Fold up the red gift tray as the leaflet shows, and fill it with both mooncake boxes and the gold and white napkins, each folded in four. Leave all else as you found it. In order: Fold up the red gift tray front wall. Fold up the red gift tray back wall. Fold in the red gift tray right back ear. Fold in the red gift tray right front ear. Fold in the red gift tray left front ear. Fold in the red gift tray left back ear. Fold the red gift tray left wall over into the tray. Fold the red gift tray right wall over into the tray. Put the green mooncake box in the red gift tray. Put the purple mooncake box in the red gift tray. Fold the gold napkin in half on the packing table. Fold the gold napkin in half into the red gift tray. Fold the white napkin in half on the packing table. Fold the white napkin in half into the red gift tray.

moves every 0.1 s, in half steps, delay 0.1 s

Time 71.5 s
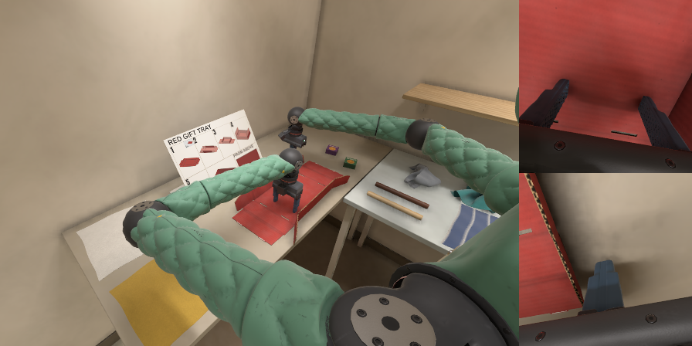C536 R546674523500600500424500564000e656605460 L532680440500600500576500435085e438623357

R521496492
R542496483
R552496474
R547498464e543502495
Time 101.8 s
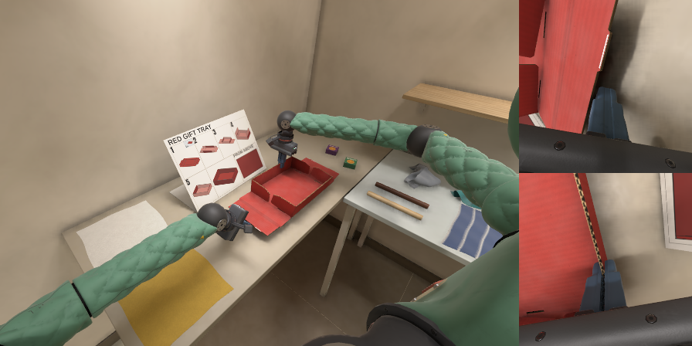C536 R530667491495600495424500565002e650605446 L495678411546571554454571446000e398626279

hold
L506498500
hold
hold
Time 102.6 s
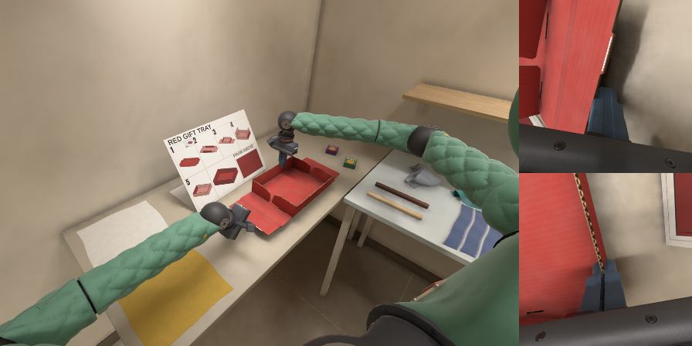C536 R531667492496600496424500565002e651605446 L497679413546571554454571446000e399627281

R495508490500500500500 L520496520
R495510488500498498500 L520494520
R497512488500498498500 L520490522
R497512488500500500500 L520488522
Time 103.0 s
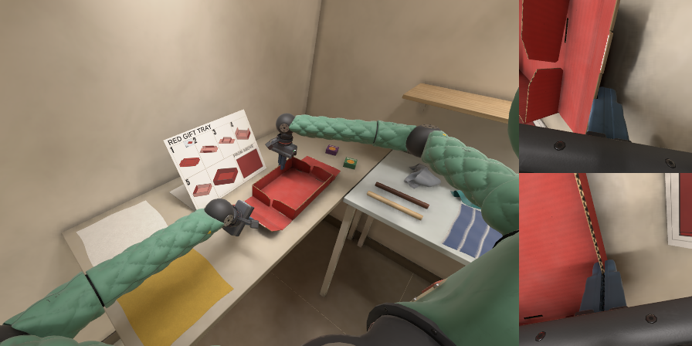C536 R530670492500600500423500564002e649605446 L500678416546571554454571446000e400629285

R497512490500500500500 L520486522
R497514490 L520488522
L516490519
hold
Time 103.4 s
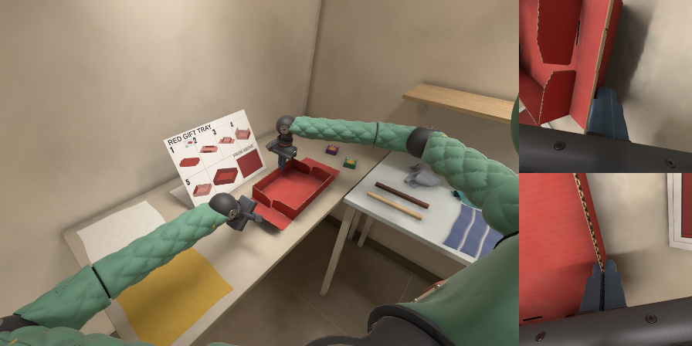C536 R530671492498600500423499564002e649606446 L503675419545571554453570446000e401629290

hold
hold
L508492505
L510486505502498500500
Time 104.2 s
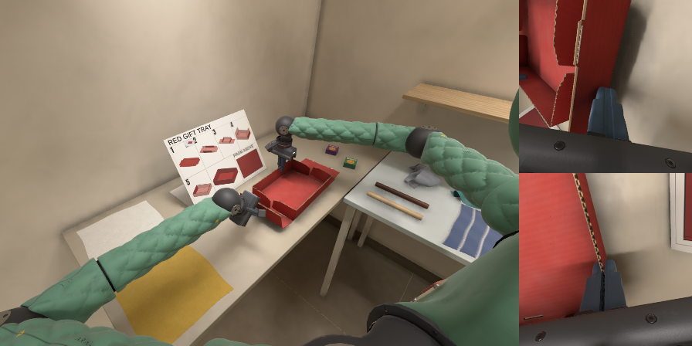C536 R530672491499600500423499564002e649606446 L505671421545571554454570446000e401629293

L518476520
L518478522
L518480522500500500500
L518482520
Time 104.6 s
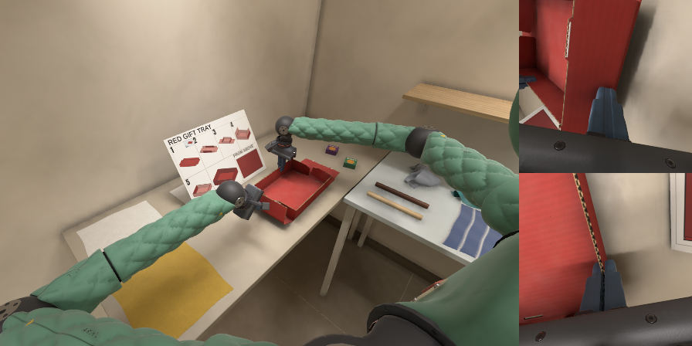C536 R530672491499600500423500564002e649606446 L508667425545571554454571446000e403628298

L515488513
hold
hold
hold
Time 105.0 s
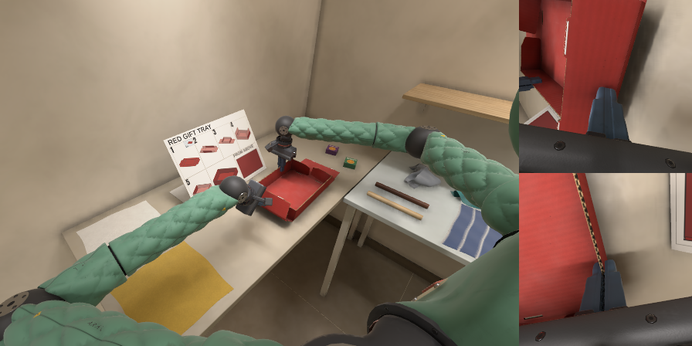C536 R530672491499600500423500564002e649606446 L510665427545571554454571446000e404628301

L506502500502498498514
L512502503504498498534
L519500512504500496500
L524496522506500495532e514512527
L526494526
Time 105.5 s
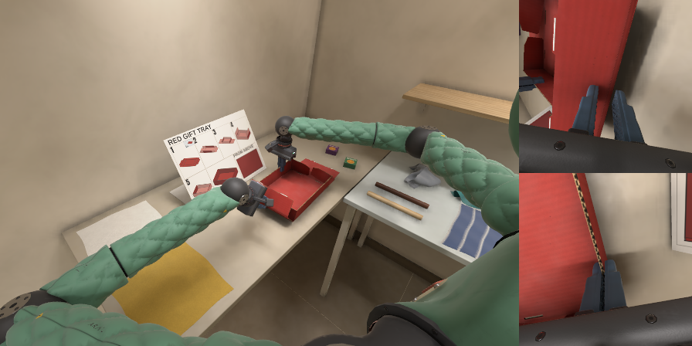C536 R530672491499600500423500564002e649606446 L511665428546569556456572447030e404630302

L524494524502500498504
L522496522
L522498522498500502500
L520500520494500505500
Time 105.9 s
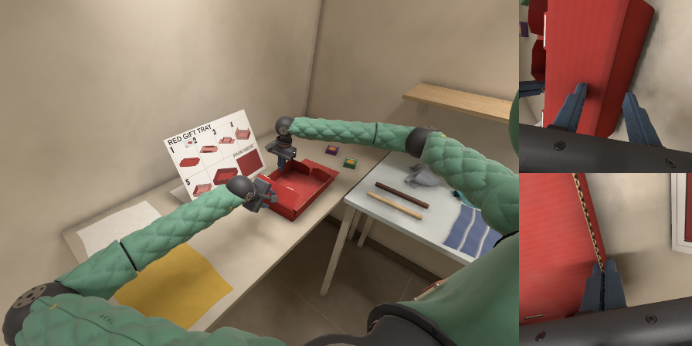C536 R530672491500600500423500564002e649606446 L515665433547567558457574449044e407631307

L517502517489500509500
L515504515485502513500
L515506513483500515500
L511506509487500511500
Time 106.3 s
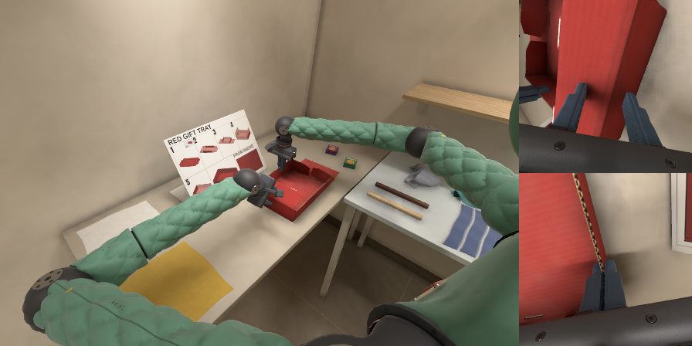C536 R530672491500600500423500564002e649606446 L519665437543573553453568444044e410629315

hold
hold
hold
L504504502491500507500
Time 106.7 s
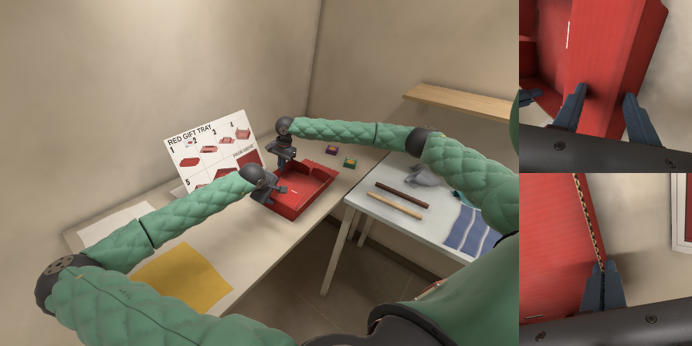C536 R530672491500600500423500564002e649606446 L520666438540578549450563440044e411627320

L507506507481500514500
L509512507476500520500
L507518507474500522503
L506522504474500522500
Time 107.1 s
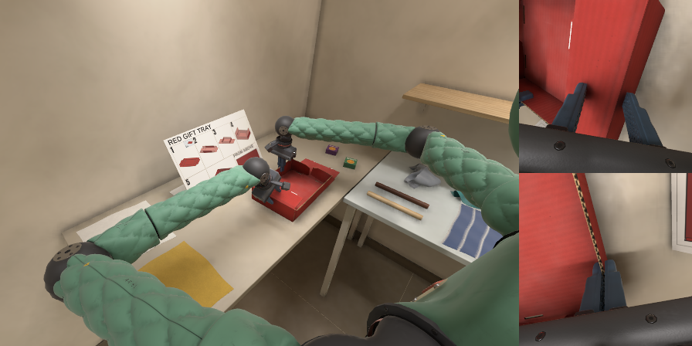C536 R530672491500600500423500564002e649606446 L520667439533585540446552434045e414624327

L506524504472500522494
L504526502472500522500
L500522498474502522490
L500522498476502520490
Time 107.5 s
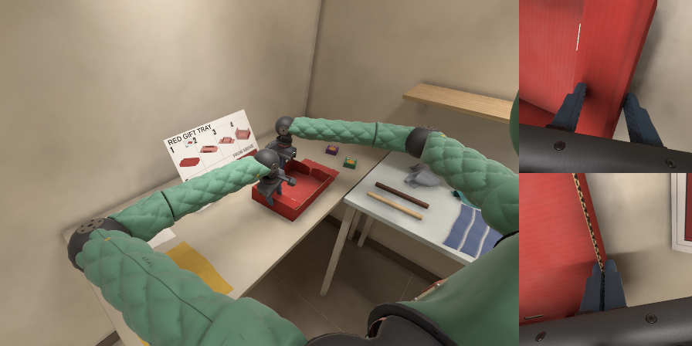C536 R530672491500600500423500563002e649606446 L520670439519596523439529426040e420618339

L500522496478500518490
L500522498481500516490
L498520496485500513500
L500516498
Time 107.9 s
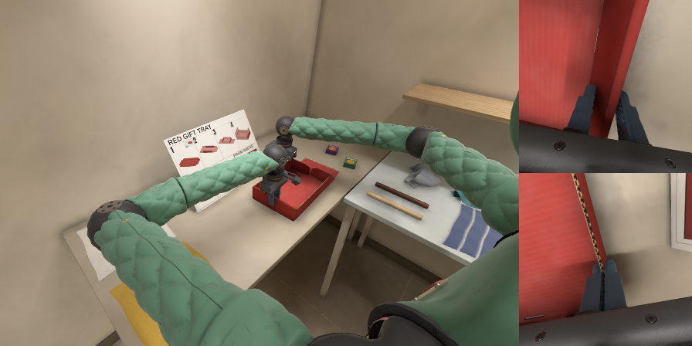C536 R531672492499600500423499563002e649606446 L520673438504600506437507423024e426613348

hold
hold
L500506498500502498500
hold
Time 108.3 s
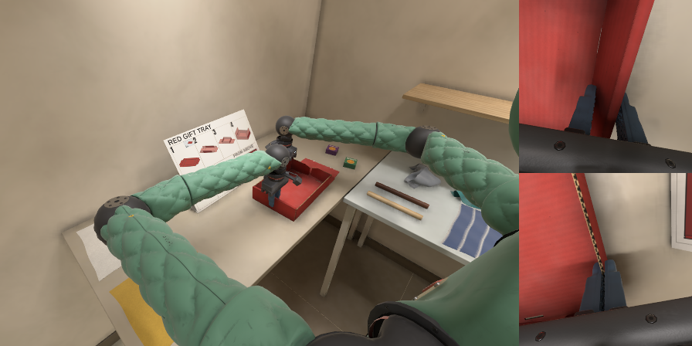C536 R531672492499600500423499563002e649606446 L520675438501600503437503423024e428613350

hold
L498508496500500502490
L497510492496500504490
L493510489496500504490
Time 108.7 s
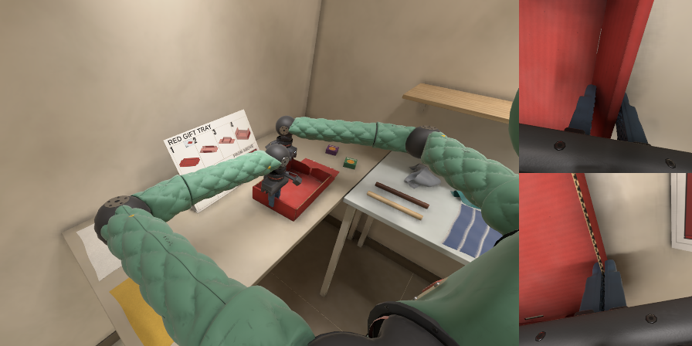C536 R531672492499600500423499563002e649606446 L520675438501600502436502423024e428613350

L493510489
L493512489496502502490
L495512492496502504490
L497514494496502504490
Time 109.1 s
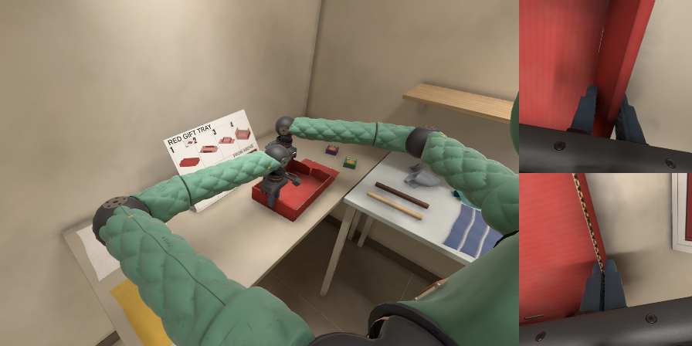C536 R530672491500600500423500563002e649606446 L519675437501600502436502423021e427613349

L497518494
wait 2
L497512494
L498506496
L498500496
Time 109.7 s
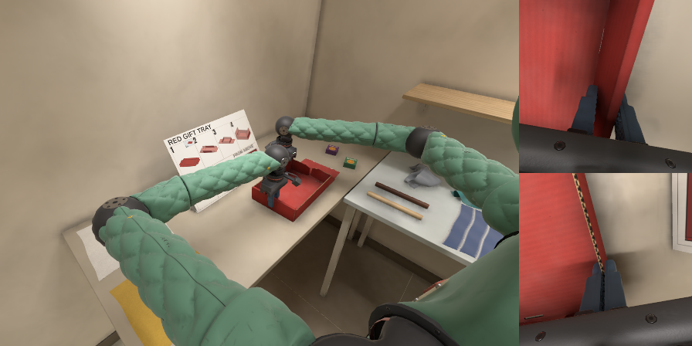C536 R530672491500600500423500564002e649606446 L519675437501600502436502423020e427613349

L498496496
L498494496
L498492494
hold
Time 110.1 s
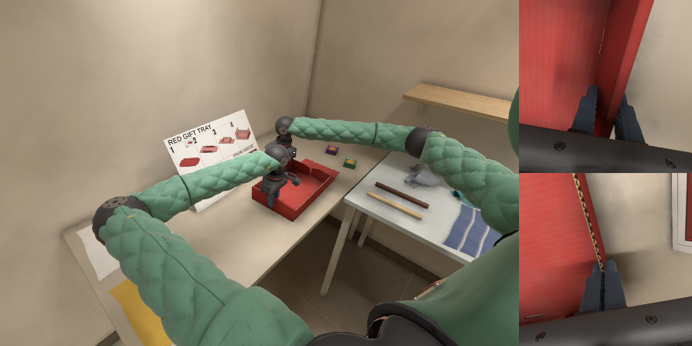C536 R530672491500600500423500564002e649606446 L519675437501600501436502423020e427613349

L498494496498500502491
L500496498498500502491
L500496498498502502492
L500496498500502502493
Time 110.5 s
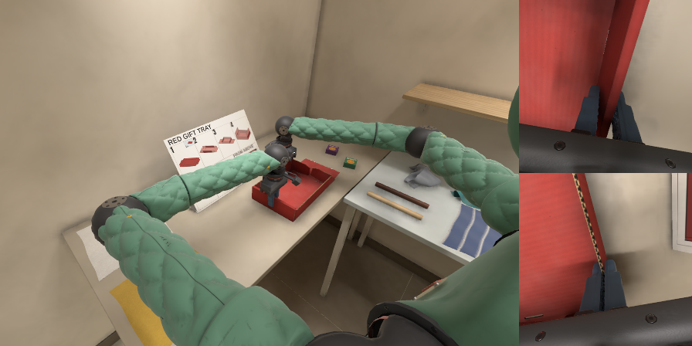C536 R530672491500600500423500563002e649606446 L518674437501600501437501423014e427613349

L500496498500502502493
L500496500500502502494
L502496500498502502495
L502496502500502502495
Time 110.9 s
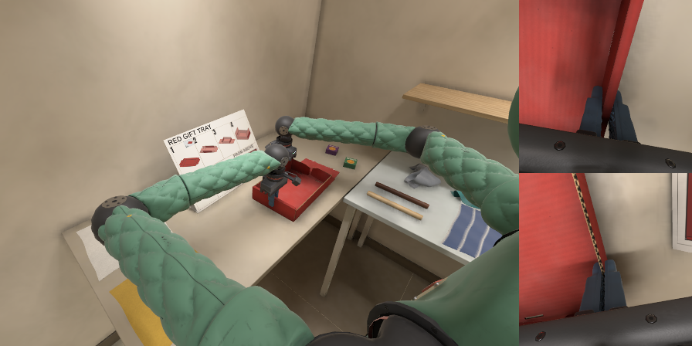C536 R531672491500600500423500563002e649606446 L518674436500600500437500423009e427612349

L502498502500502500495
L500500500
L500504500
L502510500
L502514500
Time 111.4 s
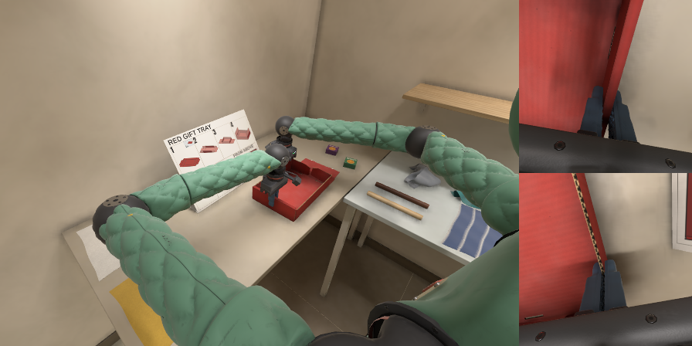C536 R531672491500600500423500563002e649606446 L518674436500600499437499423009e427612350

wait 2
L502510500
L502504500502502500516
L502502502
L504500504
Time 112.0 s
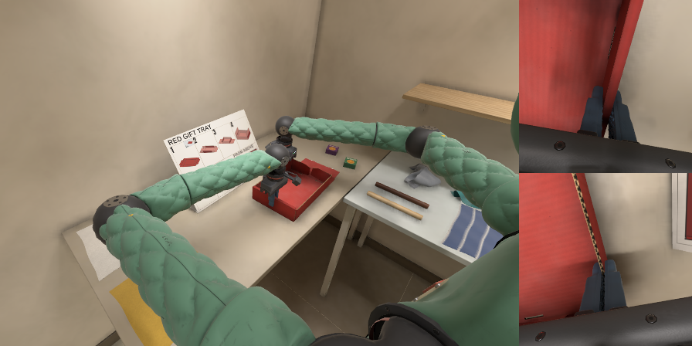C536 R531672491500600500423500563002e649606446 L518674436499600499437499423008e428612350

hold
L500494498500500500497
hold
hold
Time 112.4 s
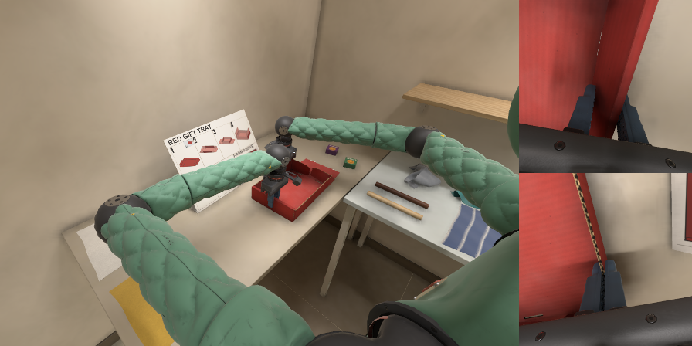C536 R530672491500600500423500564002e649606446 L519675437500600500436500423025e428612350

hold
hold
hold
L498494498500500500496
hold
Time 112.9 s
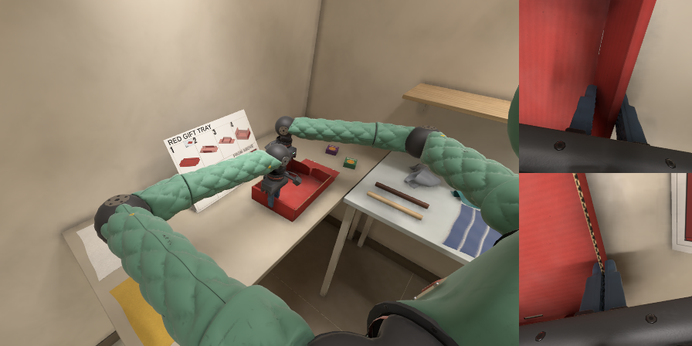C536 R530672491500600500423500564002e649606446 L519674437500600500436499423020e428612350

L498494498502500500496
L498494496
L498492496500500500496
hold
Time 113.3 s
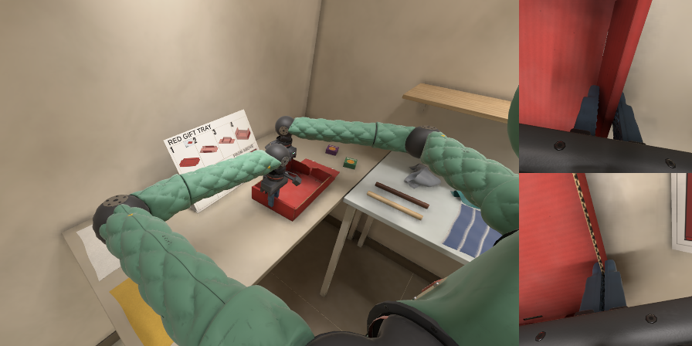C536 R530672491500600500423500564002e649606446 L518674437500600500436500423016e427612350

L500494498500502500496
hold
L500496498500500500506
hold
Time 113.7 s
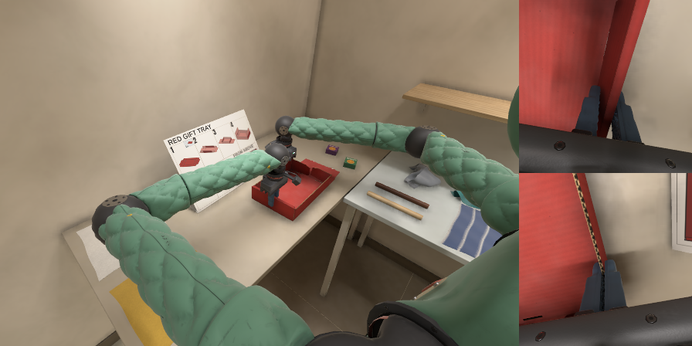C536 R530672491500600500423500564002e649606446 L518674437500600500436500423015e427612350

L500496498500500502506
L500496498500500502490
hold
L502494502500502500500
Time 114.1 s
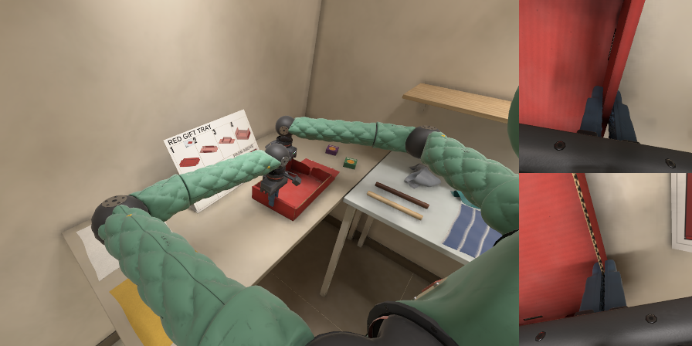C536 R530672491500600500423500564002e649606446 L518674436500600500437500423009e427612349

L502492502
hold
hold
hold
L502496502502502500507
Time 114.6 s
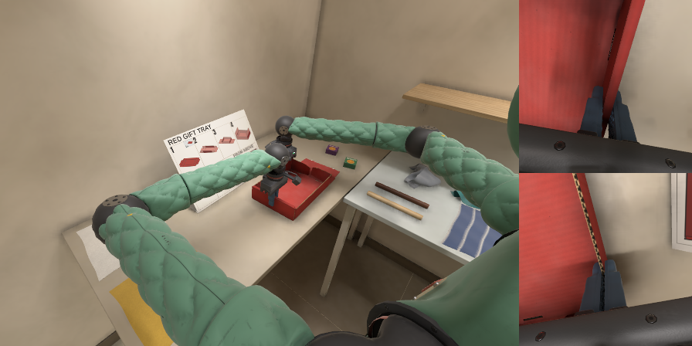C536 R530672491500600500423500564002e649606446 L518674436500600499437499423008e427612350

L502498502
L502502502
L502504502
L502508502
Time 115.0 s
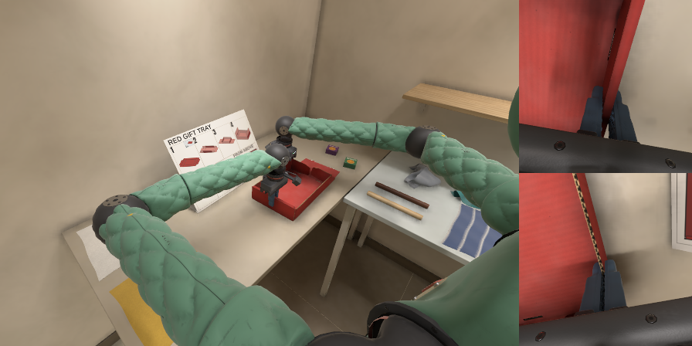C536 R531672491499600500423499564002e649606446 L518674436499600500436499423009e427612350

L502512502
L502516502
L502518502
hold
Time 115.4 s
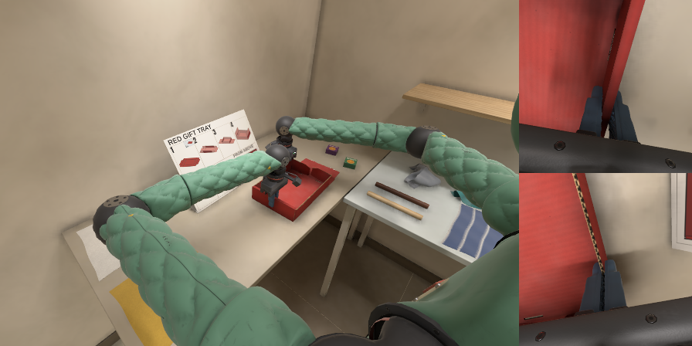C536 R531672491499600501423499564002e649606446 L518675436499600500437499423010e428612350

hold
L502514500
hold
L502512500500500498515
L502510500500500498511
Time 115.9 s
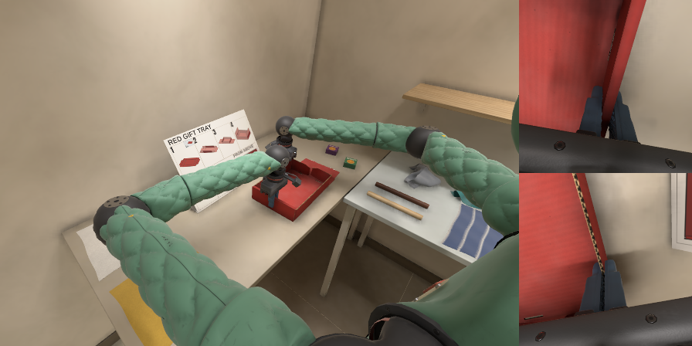C536 R531672491499600501423499564002e649606446 L518675436499600500436499423009e428613350

L502506500
L500494498
hold
L500492496
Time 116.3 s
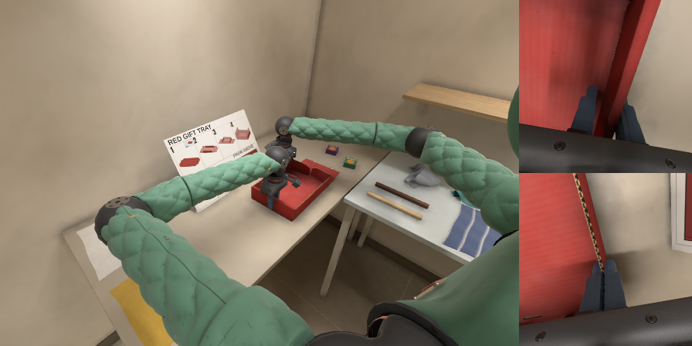C536 R530672491500600500423500564002e649606446 L518677437500600499436499423021e428613350

hold
hold
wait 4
L498498498
L496498498
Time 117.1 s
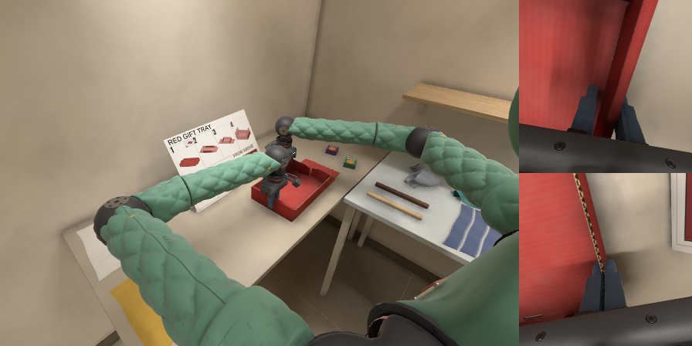C536 R530672491499600500423499564002e649606446 L519676437500600500436500423021e428613350

hold
hold
hold
L496490496502502500516
L495478494502502500520
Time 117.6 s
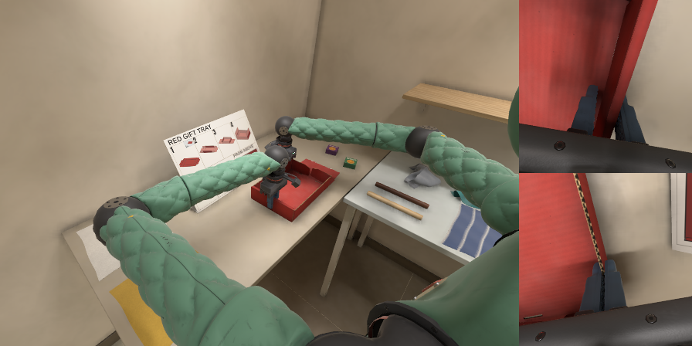C536 R530672491500600500423499564002e649606446 L518676437500600500436500423020e427613350

L497458494500500500500
L500442496500500500511
L500440498500500500500e503472510
L500448498500494500511e501472508
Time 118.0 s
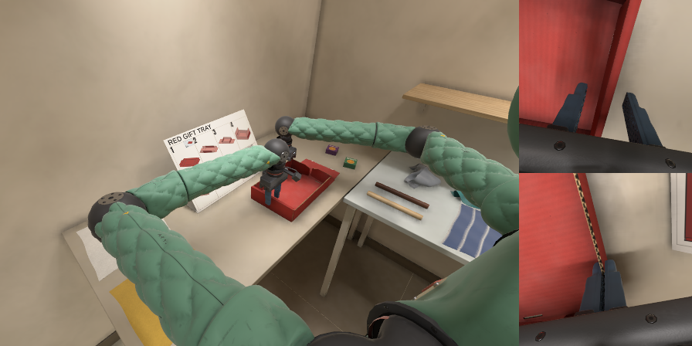C536 R530672491500600500423499564002e649606446 L518667436500600500436500423044e426610349

L500464498500466500500e503490506
L500484498500434500511
L500496496500416500500
L498496498500412500510
